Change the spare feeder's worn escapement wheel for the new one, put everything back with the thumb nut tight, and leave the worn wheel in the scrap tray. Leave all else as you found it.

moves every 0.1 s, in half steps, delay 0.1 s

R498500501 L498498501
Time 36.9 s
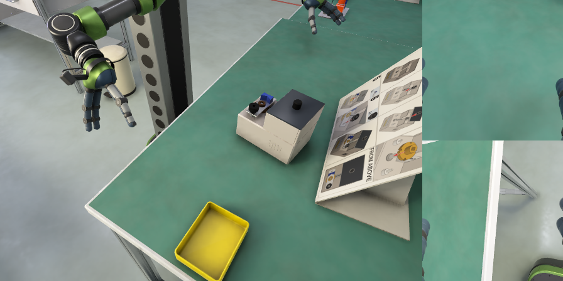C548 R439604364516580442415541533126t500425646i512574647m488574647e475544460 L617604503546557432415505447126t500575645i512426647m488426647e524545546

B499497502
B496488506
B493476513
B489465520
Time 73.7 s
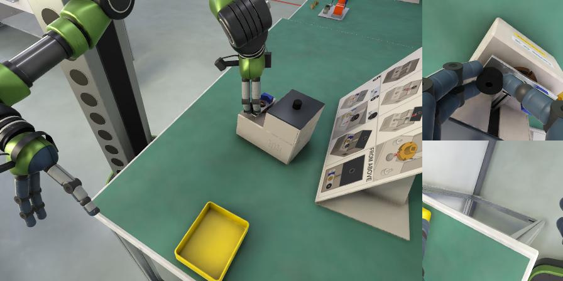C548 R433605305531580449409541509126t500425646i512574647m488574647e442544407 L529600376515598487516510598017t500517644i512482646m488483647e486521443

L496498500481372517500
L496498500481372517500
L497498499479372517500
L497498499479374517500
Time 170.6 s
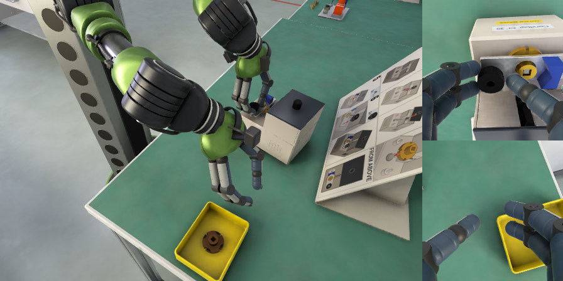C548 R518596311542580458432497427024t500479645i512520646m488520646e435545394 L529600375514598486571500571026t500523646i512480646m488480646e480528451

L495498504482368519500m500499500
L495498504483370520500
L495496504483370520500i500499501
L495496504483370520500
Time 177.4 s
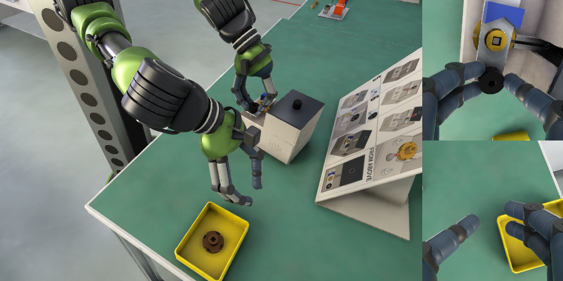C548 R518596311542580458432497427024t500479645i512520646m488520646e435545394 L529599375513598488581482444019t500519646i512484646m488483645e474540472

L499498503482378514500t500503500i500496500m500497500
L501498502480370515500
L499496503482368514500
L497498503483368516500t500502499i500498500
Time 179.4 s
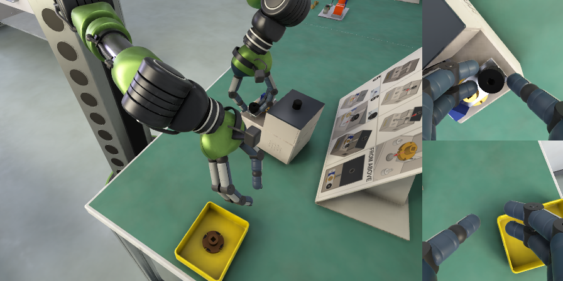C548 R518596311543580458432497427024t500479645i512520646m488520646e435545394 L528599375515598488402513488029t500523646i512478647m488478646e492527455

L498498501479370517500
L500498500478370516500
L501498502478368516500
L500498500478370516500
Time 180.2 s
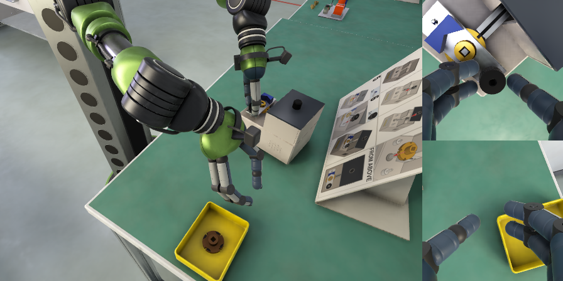C548 R518596311543580458432497427024t500479645i512520646m488520646e435545394 L529600375513598488506487401028t500523646i512478647m488478646e478540474

L500496500496480500500
hold
hold
Lt500498500i500502500
L497498503499504498500t500494500i500506500m500504501
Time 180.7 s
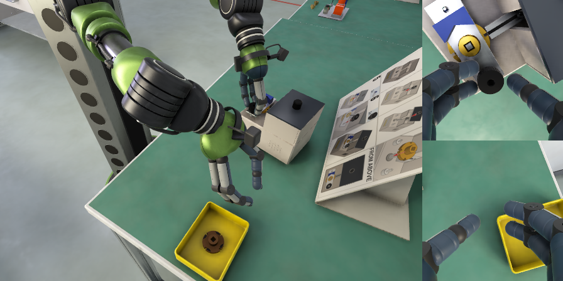C548 R518596311542580458432497427024t500479645i512520646m488520646e435545394 L529599375514598487521484404028t500523646i512478647m488478646e476540475

L497498503501510497500
L497500503503520497500t500494499i500506499m500505500
L499500503505534496500t500499499i500501499m500506499
L497500503510562492500t500495498i500503499m500503499
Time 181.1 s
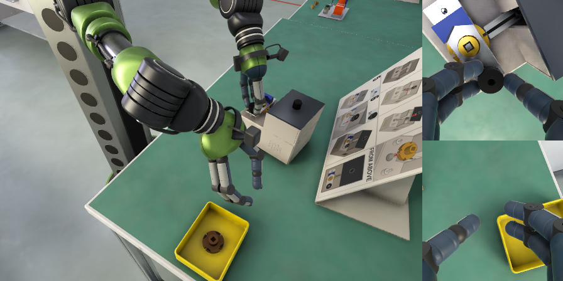C548 R518596311543580458432497427024t500479645i512520646m488520646e435545394 L529599375514598487516485403020t500519646i512482647m488481647e476540475

L497500503514592488500t500492497i500505498m500504498
L496498502517616484500m500503499
L497498503517628484500t500491497i500505498m500503499
L497498503518632486500t500491497i500506498m500504499
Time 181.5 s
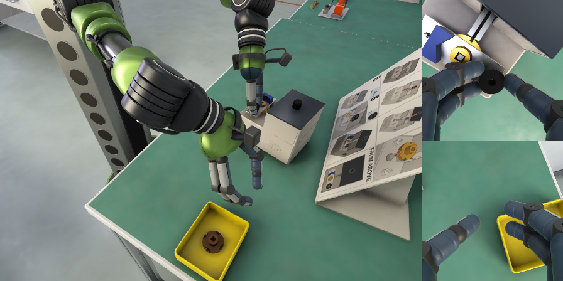C548 R518596311542580458432497427024t500479645i512520646m488520646e435545394 L528600375515598488470493405018t500519645i512483646m488483646e480539472

L497498503518632486500t500491497i500507498m500505498
L498498505520630485500
L498498505519630483500
L500498506521630483500i500509497m500506498
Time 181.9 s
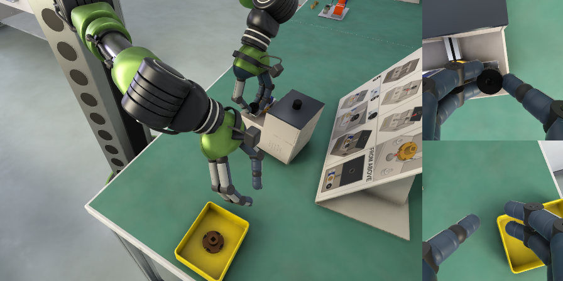C548 R518596311542580458432497427024t500479645i512520646m488520646e435545394 L528600375515598486412507453017t500517644i512482647m488482647e488533462

L500498506521630483500
L500498506521630483500
L500498506521630483500
L502498506520630481500
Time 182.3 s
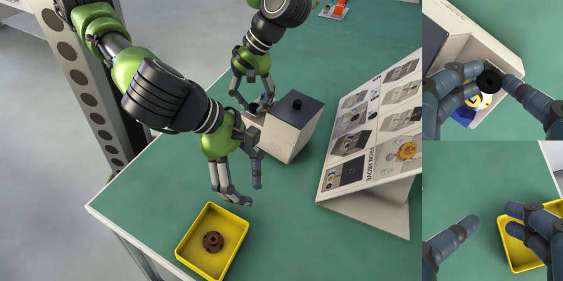C548 R518596311543580458432497427024t500479645i512520646m488520646e435545394 L528600375514598486406517528017t500516644i512482647m488482647e493524451

L502498504522630480500
L502498504519632479500t500494499m500507497
L503498503519632479500
L503498503519632479500
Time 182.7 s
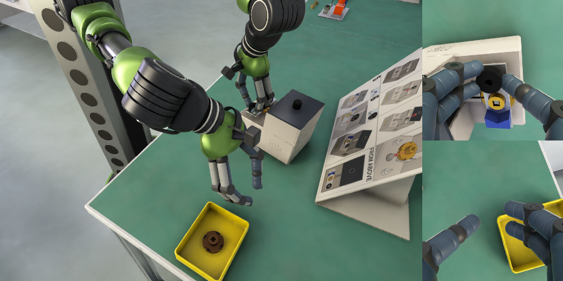C548 R518596311542580458432497427024t500479645i512520646m488520646e435545394 L528600376513598486455518587017t500516644i512482647m488482647e491518443

L503498501519630479500
L501500502519630479500
L501500502519630479500
L501500502517632478500
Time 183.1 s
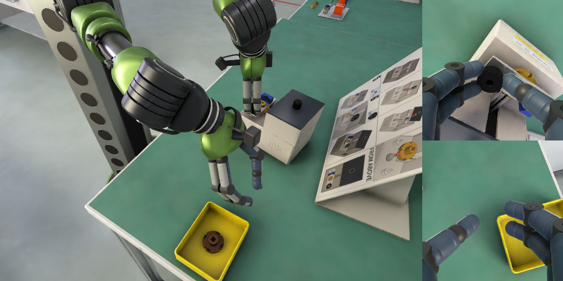C548 R518596311542580458432497427024t500479645i512520646m488520646e435545394 L529599376512598487530509595017t500517645i512483646m488482646e485522444

L501500502517632478500
L501498502517632480500
L501500502517632480500
L501500502517632480500t500491497i500506499m500504499
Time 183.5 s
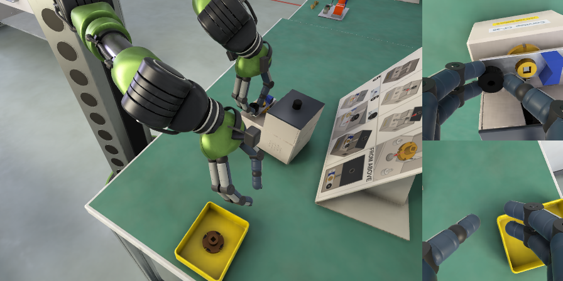C548 R518596311543580458432497427024t500479645i512520646m488520646e435545394 L529599375512598487588495547017t500518646i512484646m488483646e478531455

L500500500515632479500
L498498501515630479500
L498498501514626481500
L500498500508592484500
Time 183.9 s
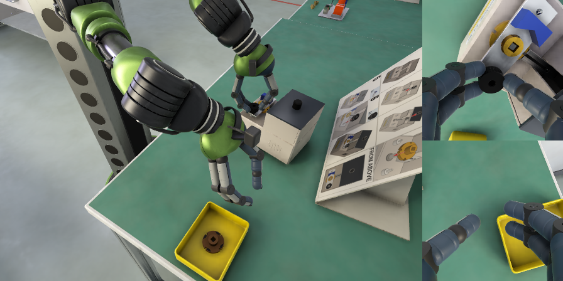C548 R518596311543580458432497427024t500479645i512520646m488520646e435545394 L529600375513599488594485471017t500519646i512484646m488484645e475538467

L500498500502552490500
L501498502
L501498502
hold
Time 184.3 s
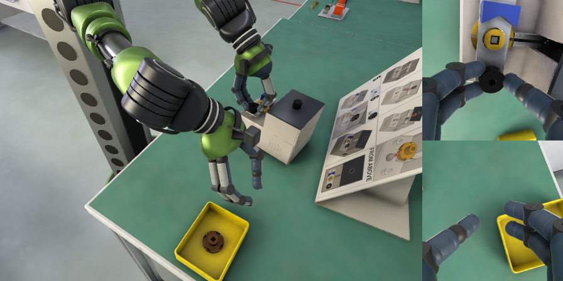C548 R518596311543580458432497427024t500479645i512520646m488520646e435545394 L529599375514598488574482435017t500519646i512484646m488485645e474540473

Lt500491497i500506498m500501500
L501498502498490501500t500496499i500503499
L502498504496472502500t500501500i500499500m500499500
L502500504492440506500t500502500i500498500m500498500
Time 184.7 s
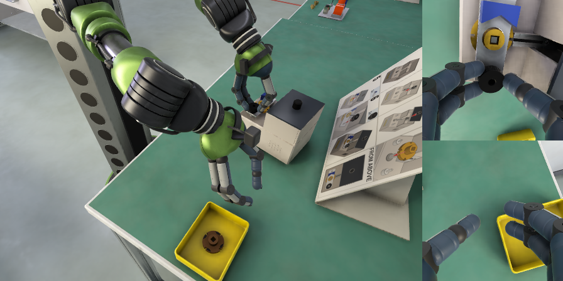C548 R518596311542580458432497427024t500479645i512520646m488520646e435545394 L529599375513598487576482438018t500519646i512483647m488484645e474540473

L500500504487410510500t500504500i500497500m500497500
L500500504484388513500t500504500i500497500m500497500
L501498502482378514500
L499498503482376514500
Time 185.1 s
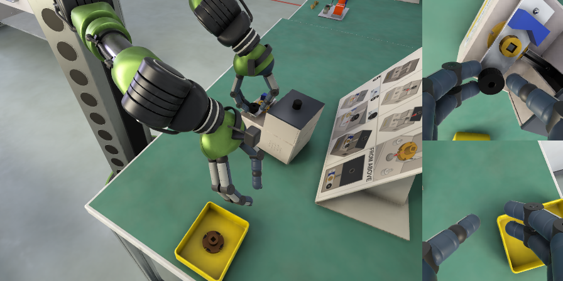C548 R518596311542580458432497427024t500479645i512520646m488520646e435545394 L529600376513598487598485485026t500523646i512480647m488480646e474538467

L499496503483374516500
L497496503483374516500
L497496503483374516500i500499500
L497498503484376518500
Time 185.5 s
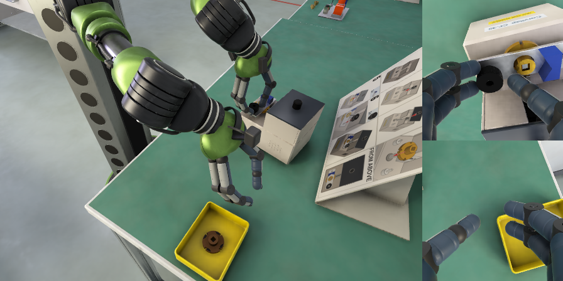C548 R518596311542580458432497427024t500479645i512520646m488520646e435545394 L529600375514598486582496557027t500524646i512479647m488480646e478532455

L498498505484376518500
L498498505484376518500t500501500
L495498504484376518500
L497498503484376518500
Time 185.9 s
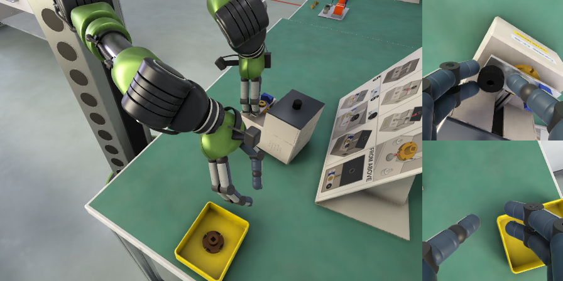C548 R518596311542580458432497427024t500479645i512520646m488520646e435545394 L529600376515598486523510597027t500523646i512479647m488480646e484523445

L496496502482376519500m500500501
L497496503482376519500t500499500m500499501
L496498502482376519500
L498498501482376519500
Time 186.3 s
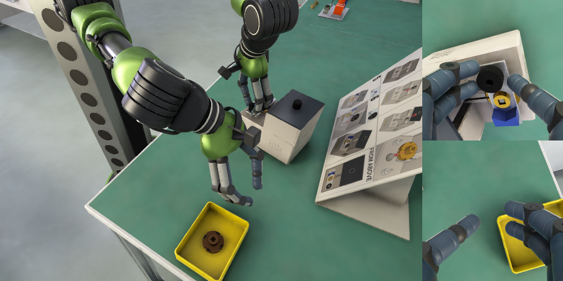C548 R518596311542580458432497427024t500479645i512520646m488520646e435545394 L528600376515598487451519585027t500523646i512479647m488479646e491518442

L498498501481376517500
L498498501479376517500
L498498501481378517500
L498498501491398519500
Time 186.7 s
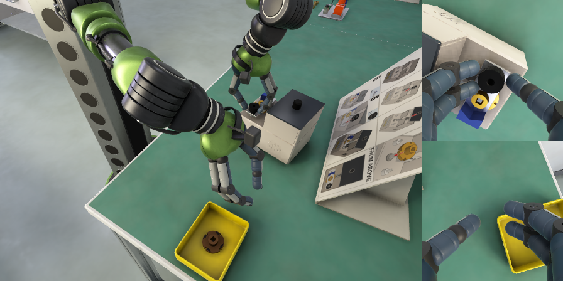C548 R518596311542580458432497427024t500479645i512520646m488520646e435545394 L528600375515598488406518528027t500523646i512479647m488479646e493523449

L500496500503428523500
L502496499513452525500
L503496497515460526500
L503498497512440519500
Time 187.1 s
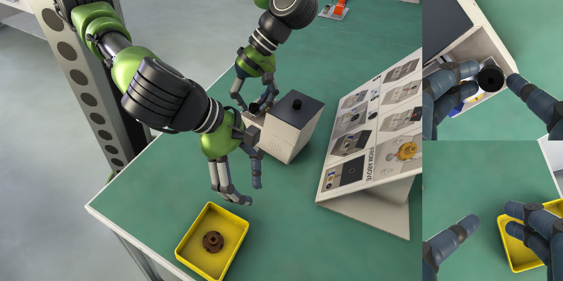C548 R518596311543580458432497427024t500479645i512520646m488520646e435545394 L528599375506600495401505485027t500523646i512479647m488479646e495524452

L502498499505410511500
L500500504502384504500
L498498505498372501500
L497496503498370501500
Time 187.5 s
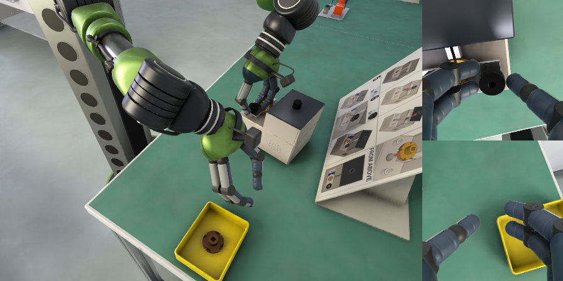C548 R518596311542580458432497427024t500479645i512520646m488520646e435545394 L529600375500600501423500437027t500523646i512479647m488479646e495525454

L498498501497370499500
L500500500499370498500
L500500500499372498500
L499498498497404499500
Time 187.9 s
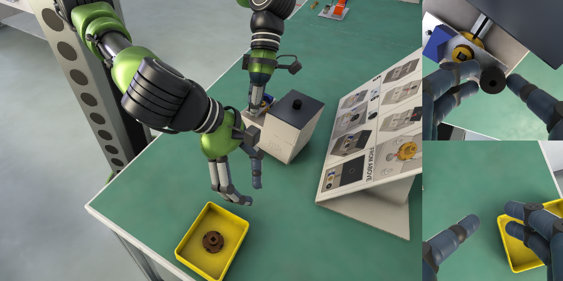C548 R518596311543580458432497427024t500479645i512520646m488520646e435545394 L529600375499600501489501401027t500523646i512479647m488479646e486534464

L498496501497446497500
L498496501
hold
hold
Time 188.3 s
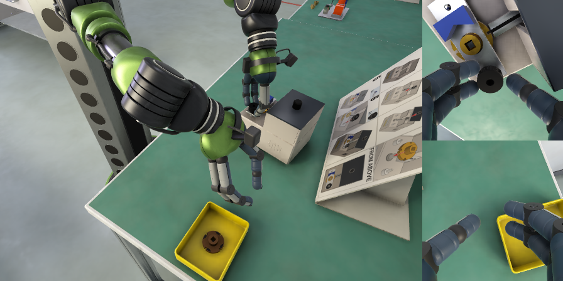C548 R518596311543580458432497427024t500479645i512520646m488520646e435545394 L529599374500600499522499402027t500523646i512479647m488479646e482536467

L499500503500500500500t500497500i500503500m500502500
Lt500494500i500505500m500505500
Lt500494500i500505500
Lt500494500i500505500m500505500
L499498503t500495498i500504499m500503499
Lt500482491i500514494m500514494
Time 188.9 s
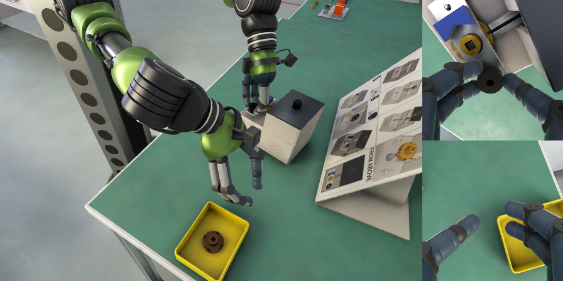C548 R518596311543580458432497427024t500479645i512520646m488520646e435545394 L529599374500600499522499402019t500518646i512482647m488482647e482536467

Lt500470483i500523489m500523489
L499498503500506500500t500469481i500525488m500525488
L498496505500514500500t500468480i500526487m500526488
L498496505500532500500t500468480i500527487m500527487
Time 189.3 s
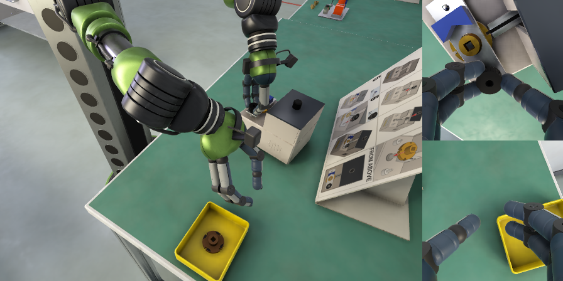C548 R518596311542580458432497427024t500479645i512520646m488520646e435545394 L529600374500600500520500402015t500515644i512484646m488483646e482536467

L498496505500546500500
L498496505500558500500
L498496505499564498500
L498496505498566501500
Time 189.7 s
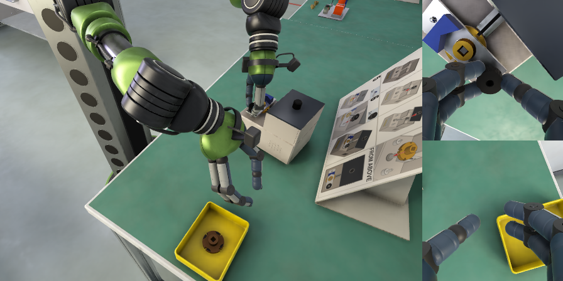C548 R518596311542580458432497427024t500479645i512520646m488520646e435545394 L529600374500600500495500400014t500515644i512484646m488484646e484535466

L498496505498564501500
L498496505498554501500
L500496504498540501500
L500496504500530500500
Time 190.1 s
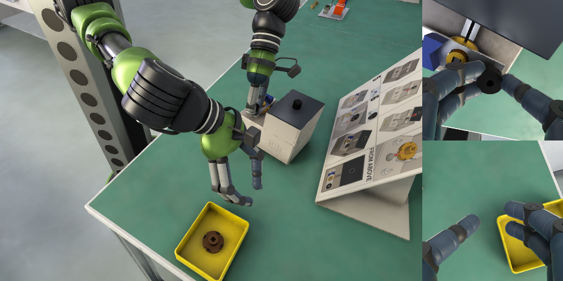C548 R518596311542580458432497427024t500479645i512520646m488520646e435545394 L528600374500600500461500408014t500516644i512484646m488484646e487533463

L499498503500496500500
hold
hold
hold
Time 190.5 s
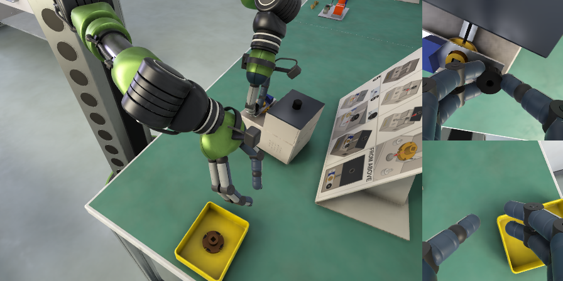C548 R518596311543580458432497427024t500479645i512520646m488520646e435545394 L528600374500600500461500408014t500515644i512484646m488484646e488533462

hold
Lt500475487i500521491m500520492
Lt500491497i500507498m500507498
Lt500501500i500499500m500499500
Lt500502500i500498500m500498500
Lt500502500i500497500m500497500
Lt500502500i500497500m500497500
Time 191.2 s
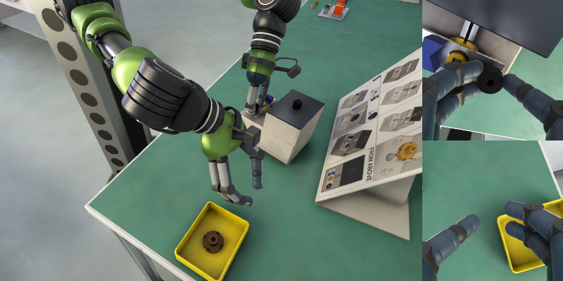C548 R518596311543580458432497427024t500479645i512520646m488520646e435545394 L529600374500600500461500408019t500518645i512482646m488482646e488533462

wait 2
Lt500502500i500499500m500499500
Lt500502500i500499500m500499500
L497496503t500503500i500499500m500499500
L497488503i500499500m500499500
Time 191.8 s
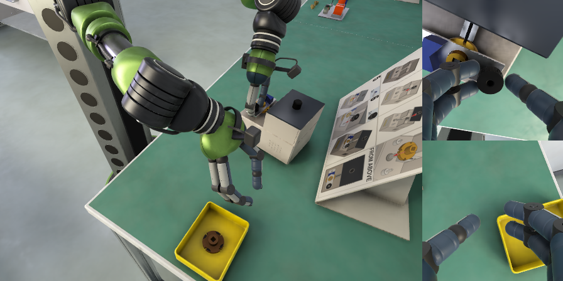C548 R518596311542580458432497427024t500479645i512520646m488520646e435545394 L529600374500600500461500408026t500522645i512479646m488479646e488533462

L497476503
L499466503497500499500
L499460503497502497500
L498452505488504492500
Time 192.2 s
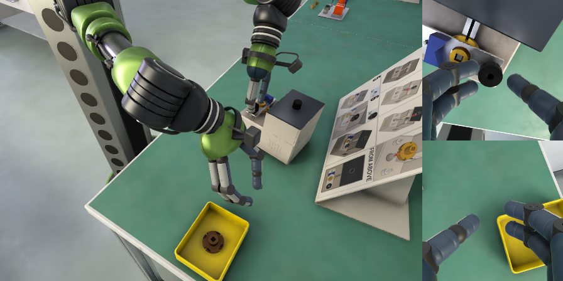C548 R518596311542580458432497427024t500479645i512520646m488520646e435545394 L528596374500600499461499408028t500523645i512478647m488478646e487533463

L495440509479508487500
L494428516471512482500
L492422523467514479500
L490422532467514477500
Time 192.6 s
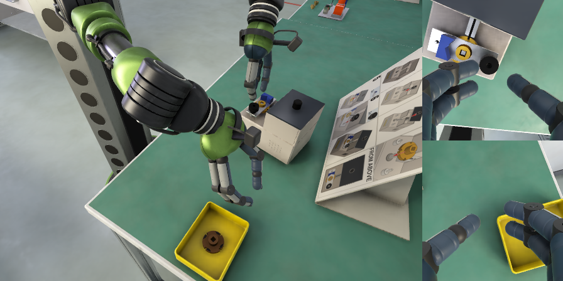C548 R518596311543580458432497427024t500479645i512520646m488520646e435545394 L528586375508599487456491411028t500523645i512478647m488478646e484537469

L488426540467514477500
L486434549468514475500
L485442558468514475500
L483452568468512475500
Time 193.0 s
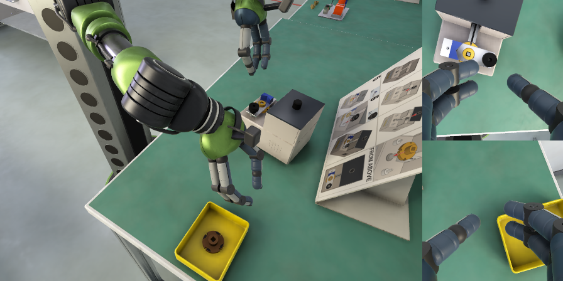C548 R518596311543580458432497427024t500479645i512520646m488520646e435545394 L527573382519592467447481417028t500523645i512478647m488478646e476542481

L483462572468512475500
L482476566474510479500
L485488552480508483500
L492494532489504489500
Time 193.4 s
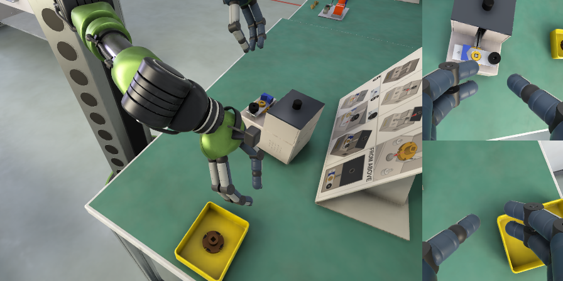C548 R518596311543580458432497427024t500479645i512520646m488520646e435545394 L524567393529581450438475425028t500523645i512478647m488478646e466545497

hold
hold
hold
hold
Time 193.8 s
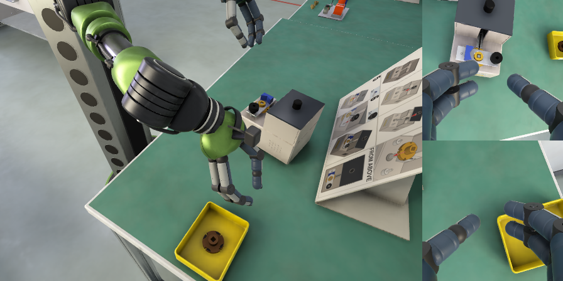C548 R518596311542580458432497427024t500479645i512520646m488520646e435545394 L524567395531579447437475427028t500523645i512478647m488478646e462545501

hold
hold
L497500503
hold
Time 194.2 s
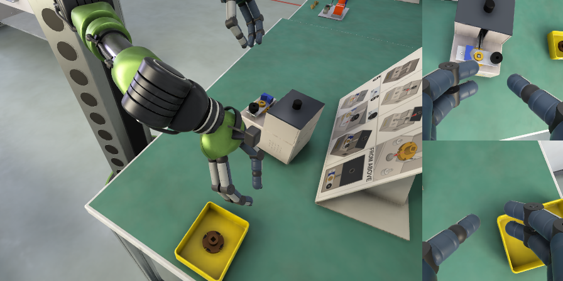C548 R518596311543580458432497427024t500479645i512520646m488520646e435545394 L524567395531579447437475427028t500523645i512478647m488478646e462545501

L496500502
hold
hold
hold
hold
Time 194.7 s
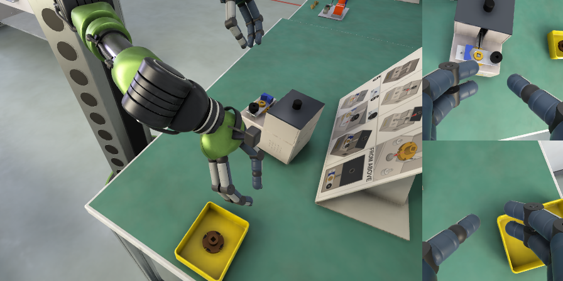C548 R518596311542580458432497427024t500479645i512520646m488520646e435545394 L523567395531579447437475427028t500523645i512478647m488478646e462545501

hold
L499500503
hold
hold
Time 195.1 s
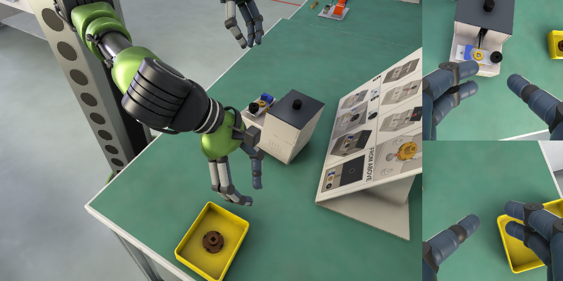C548 R518596311542580458432497427024t500479645i512520646m488520646e435545394 L523567395531579447437475427028t500523645i512478647m488478646e462545501

hold
hold
hold
hold
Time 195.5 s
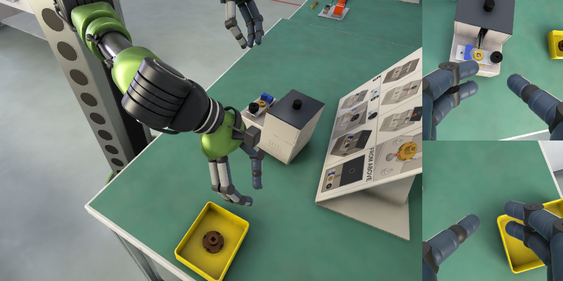C548 R518596311542580458432497427024t500479645i512520646m488520646e435545394 L523567395531579447437475427028t500523645i512478647m488478646e462545501

done
